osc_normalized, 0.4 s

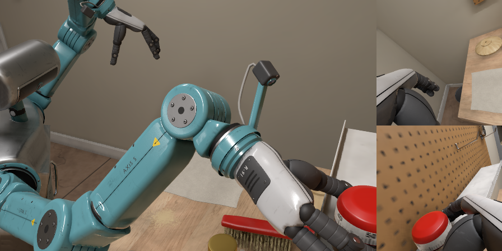R 567 -740 373, 80 -43 -41, -47 -88 0, 79, tips 15 0 125, 21 94 126, 4 95 125. L 473 5 343, 0 0 -100, -100 0 0, 96, tips 15 12 123, 21 -106 124, 4 -106 125. Camera 330 -939 642, 25 84 -48, 95 -31 -5

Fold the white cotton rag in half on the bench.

[-0.039, 0.009, 0.025, 0.000, 0.000, 0.000, -0.79, 0.000, 0.000, 0.000, 0.000, 0.000, 0.000, 0.000, 0.000, 0.000, 0.000, 0.000, 0.000, 0.000, 0.000, 0.000, -1.00, 0.000, 0.000, 0.000, 0.000, 0.000, 0.000, 0.000, 0.000, 0.000]
